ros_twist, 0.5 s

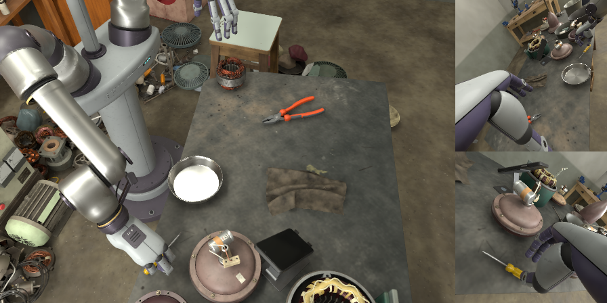R 590 -534 49, -1 4 -100, 98 -18 -1, 28, tips 16 30 136, 25 74 138, 5 74 138, -11 30 88. L 465 -11 321, 0 0 -100, -87 49 0, 106, tips 17 12 136, 28 -115 137, 5 -116 138, -18 -116 134. Camera 876 -725 833, -28 54 -79, 90 44 -1

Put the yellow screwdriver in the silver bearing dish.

right_twist: {linear: {x: -0.001, y: 0.000, z: -0.013}, angular: {x: 0.00, y: -0.01, z: 0.00}}
right_gripper: {position: 0.030}
right_thumb: {thumb_x: 0.000, thumb_y: 0.000, thumb_z: 0.000}
right_index: {index_x: 0.000, index_y: 0.000, index_z: 0.000}
right_middle: {middle_x: 0.000, middle_y: 0.000, middle_z: 0.000}
right_ring: {ring_x: 0.000, ring_y: 0.000, ring_z: 0.000}
left_twist: {linear: {x: 0.000, y: 0.000, z: 0.000}, angular: {x: 0.00, y: 0.00, z: 0.00}}
left_gripper: {position: 0.106}
left_thumb: {thumb_x: 0.000, thumb_y: 0.000, thumb_z: 0.000}
left_index: {index_x: 0.000, index_y: 0.000, index_z: 0.000}
left_middle: {middle_x: 0.000, middle_y: 0.000, middle_z: 0.000}
left_ring: {ring_x: 0.000, ring_y: 0.000, ring_z: 0.000}
